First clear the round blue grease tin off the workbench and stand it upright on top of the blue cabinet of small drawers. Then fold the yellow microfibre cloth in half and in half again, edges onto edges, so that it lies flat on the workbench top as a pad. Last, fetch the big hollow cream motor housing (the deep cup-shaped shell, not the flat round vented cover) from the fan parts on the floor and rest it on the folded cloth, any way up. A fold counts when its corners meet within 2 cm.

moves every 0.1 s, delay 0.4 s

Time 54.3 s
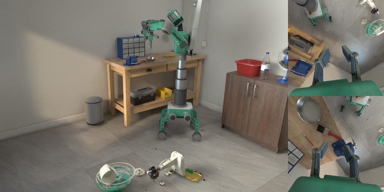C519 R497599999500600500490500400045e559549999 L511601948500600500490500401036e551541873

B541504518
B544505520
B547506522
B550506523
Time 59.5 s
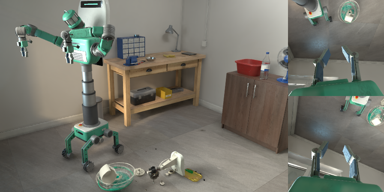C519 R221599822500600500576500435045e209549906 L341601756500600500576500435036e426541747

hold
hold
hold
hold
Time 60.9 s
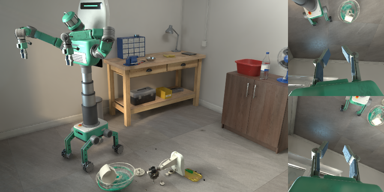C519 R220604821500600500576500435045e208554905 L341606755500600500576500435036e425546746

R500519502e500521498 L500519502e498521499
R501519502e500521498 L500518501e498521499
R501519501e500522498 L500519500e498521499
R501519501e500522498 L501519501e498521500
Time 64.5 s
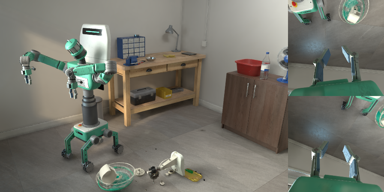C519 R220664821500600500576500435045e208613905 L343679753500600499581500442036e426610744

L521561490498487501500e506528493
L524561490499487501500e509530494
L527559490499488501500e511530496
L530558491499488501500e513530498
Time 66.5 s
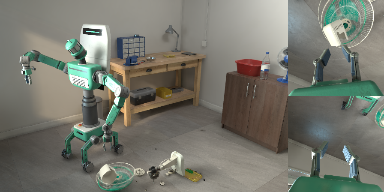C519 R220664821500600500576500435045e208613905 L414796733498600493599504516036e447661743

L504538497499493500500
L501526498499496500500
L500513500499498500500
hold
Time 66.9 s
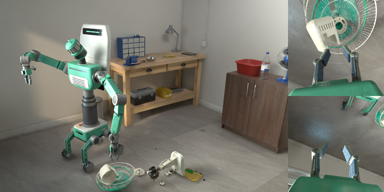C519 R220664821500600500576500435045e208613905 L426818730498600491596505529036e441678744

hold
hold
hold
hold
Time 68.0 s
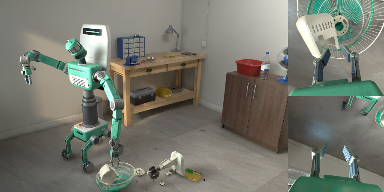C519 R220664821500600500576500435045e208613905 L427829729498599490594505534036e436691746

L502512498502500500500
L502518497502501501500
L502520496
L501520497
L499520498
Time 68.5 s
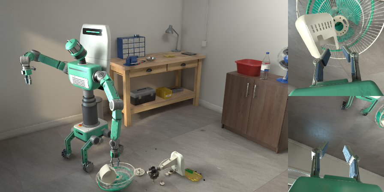C519 R220664821500600500576500435045e208613905 L427830729498600491594505534036e435691746

L500520499500500499500
L500519499
L499517499
L500515500
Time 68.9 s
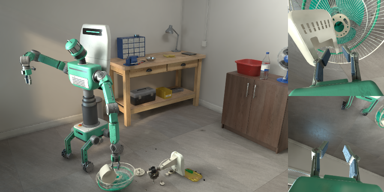C519 R220664821500600500576500435045e208613905 L427839727497600493594505533036e425701747

L499510500
L499503500
hold
hold
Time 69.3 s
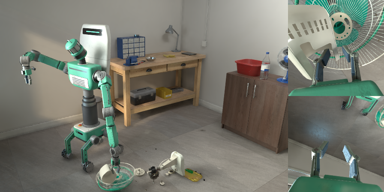C519 R220664821500600500576500435045e208613905 L427848727498600493594505533036e416712754

hold
L500498501500500500464
hold
hold
hold
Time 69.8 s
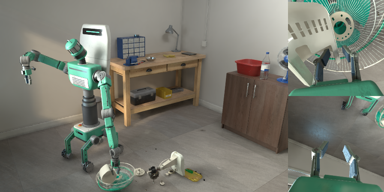C519 R220664821500600500576500435045e208613905 L427850726498600493594504533036e413717758

hold
hold
hold
hold
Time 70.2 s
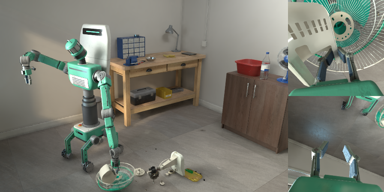C519 R220664821500600500576500435045e208613905 L427850727498600493594504534003e413717758

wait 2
Le494502502
Le490503502
Le489504502
Le490504501
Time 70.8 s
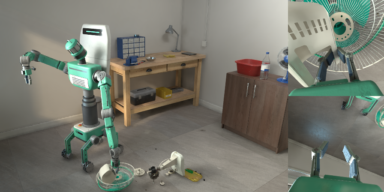C519 R220664821500600500576500435045e208613905 L427850727498600493594504533003e413717758

Le489504502
L501494500
L501484500e494483482
L502472500
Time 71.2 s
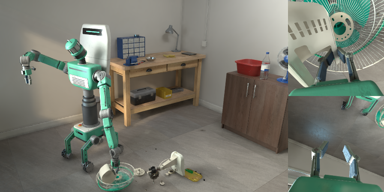C519 R220664821500600500576500435045e208613905 L427850727498600493594504534003e410718758

L501460500
L498449502e516440459
L491440504e510433462
L483435507500502502500e490434467
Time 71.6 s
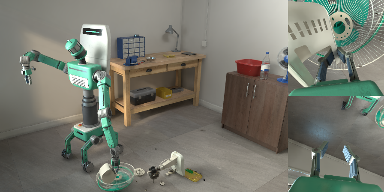C519 R220664821499600500576500435045e208613905 L427847726498600493594504533003e407716756

L474434508495507505500e467441474
L465436507491512508500e458449482
L459440505488514509500
L453445505487514509500
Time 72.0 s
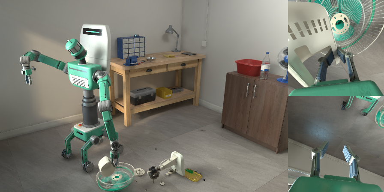C519 R221664821499600500576501435045e208613905 L426826726498600492594505534003e411692739

L450447506487514510500
L449447507487515510500
L449447507487515510500
L448447507488515511500
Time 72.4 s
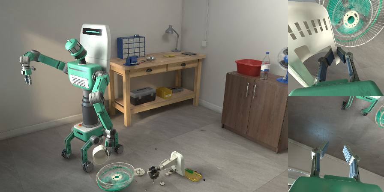C519 R220664821500600500576500435045e208613905 L411800729485597481597518516003e396669731

L447447507488515511500e476466506
L448447507487515511500
L448446507487515511500
L448446508487515511500
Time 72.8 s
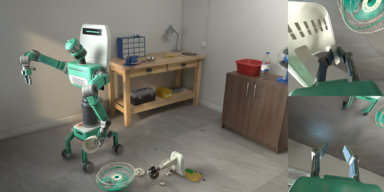C519 R220664821500600500576500435045e208613905 L390779732468589468595532492003e384654731

L448446508488515511500
L448447508488515511500
L449446508487515510500
L450447508487515510500e481465520
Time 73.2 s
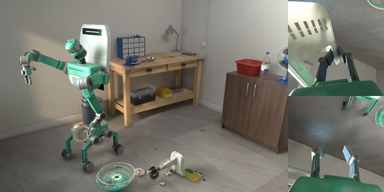C519 R220664821500600500576500435045e208613905 L369757734448577462585541466003e375639734

L449446508488515511500e482465523
L450447508488515511500e486465524
L450447508488515510500
L451447508487515510500
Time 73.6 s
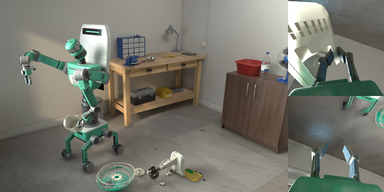C519 R220664821500600500576500435045e208613905 L348735738431562463569543442003e368623740

L451446508487514510500
L451447508488514510500
L451447508488515510500
L452447508488515510500
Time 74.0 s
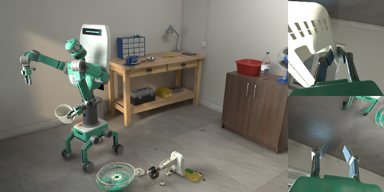C519 R220664821500600500576500435045e208613905 L327714741416545470549539422003e362608751

L452446508488515510500e495479526
L452446508488514510500e494483525
L452447508488514511500e495487522
L454449508488514510500e496491518
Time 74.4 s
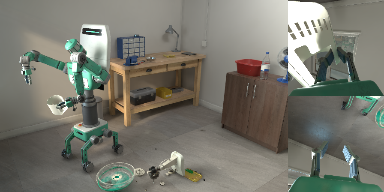C519 R220664821500600500576500435045e208613905 L306692745406528483526529408003e359594763

L457451507489513509500e495493515
L463456506490511508500
L472467505493508507500
L482478504495506505500
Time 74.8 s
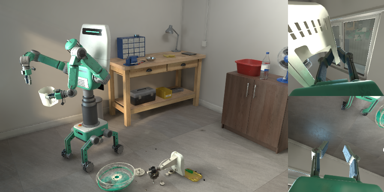C519 R220664821500600500576500435045e208613905 L285671748401512499502514401003e358586774

L492489501
L499495500
hold
hold
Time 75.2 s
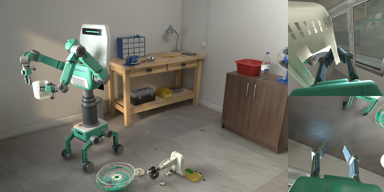C519 R220664821500600500576500435045e208613905 L270655751401503513487500401003e356583780

hold
hold
L503499500
hold
L503499500
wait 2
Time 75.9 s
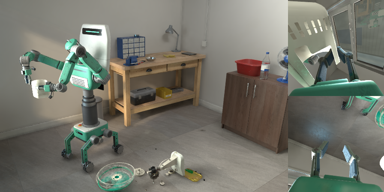C519 R220664821500600500576500435045e208613905 L269653751401502515485499401003e356583781

hold
R501496500 L501497500
R501492500e500495498 L501492500e498496498
R502486500e500489498 L501486500e498490498
R502481501e500483498 L502480500e498484498
R502476501e500480498 L502477500e499481499
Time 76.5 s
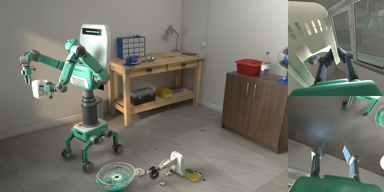C519 R220664821500600500576500435045e208613905 L269653751401502515485499401003e356583780

R501471500e501477498 L502472500e501478501
R502474500e501478498 L501474501e500479500
R502477500e500480498 L502476501e499480498
R501477500e500480498 L501476500e499480498
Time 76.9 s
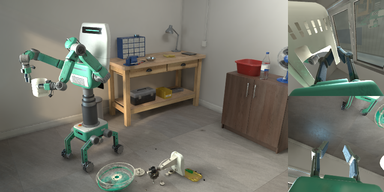C519 R220659821500600500576500435045e208609905 L269649751401502515485499401003e356578781

R501477500e500480498 L501477499e498481498
R502477501e500480498 L502477500e498481498
R502477501e500479498 L502477501e498481498
R501478500e500480498 L502478500e498481498
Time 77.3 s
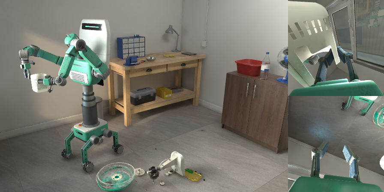C519 R220649821500600500576500436045e208599905 L269638751401502515485499401003e357569781

R501478500e500480498 L501478500e498481498
R501477500e500480498 L501477500e499481498
R502478500e500480498 L501478501e499481498
R502478501e500481498 L502479501e498482497
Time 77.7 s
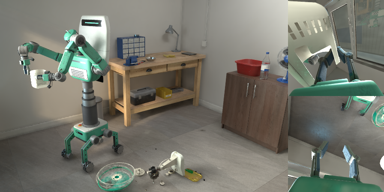C519 R220640821500600500576500435045e208590905 L269629751401502515485499401003e357559781

R502479500e499481498 L502479500e498482497
R501478500e500480498 L502478500e498481498
R502477500e500480498 L502477500e498481498
R502476501e500479498 L502476500e498481498
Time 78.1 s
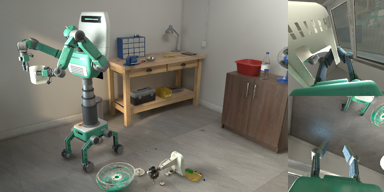C519 R220631821500600500576500435045e208581905 L269620751401502515485499401003e357551781

R502477501e500480498 L502477500e498481498
R501481500e499482498 L502481501e497483496
R501487500e498486497 L501487501e496487495
R502493500e499492498 L501493500e496494496
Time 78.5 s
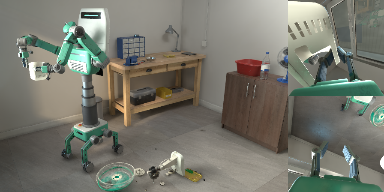C519 R220622821500600500576500435045e208573905 L269612751401502515485499401003e357542781

hold
L502498500
hold
hold
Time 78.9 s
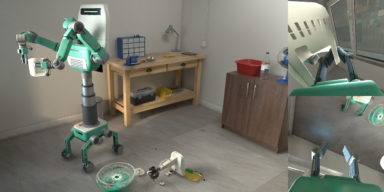C519 R220615821500600500576500435045e208565905 L269604751401502515485499401003e356534781

hold
B499500499
B495499498
B491499496
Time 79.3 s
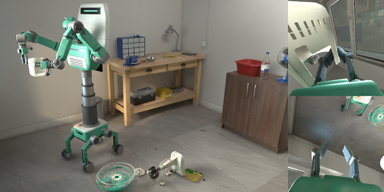C519 R220615821500600500576500435045e208564905 L269604751401502515485499401003e356534781

R502497502 B486499493
B482499490
B477498489
B473498487
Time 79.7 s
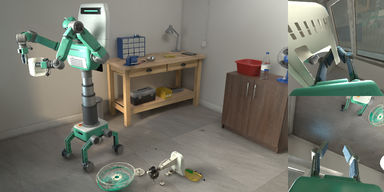C519 R220615822500600500576500435045e208564906 L269605752401502515485499401003e356534781

B469497484
B465497482
B461497480
B457497478
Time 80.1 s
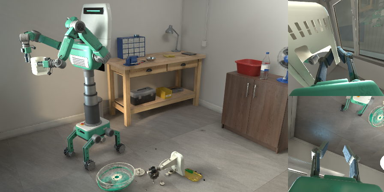C519 R224615833500600500574500433045e213564916 L271604761402502518482499402003e358533787

B454497476
B450496475
B446496473
B443496471
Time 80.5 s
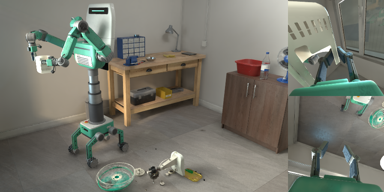C519 R231615852500600500570500429045e224564934 L274604778403502523477499403003e362534798

B441496469
B438496468
B435496467
B432496466
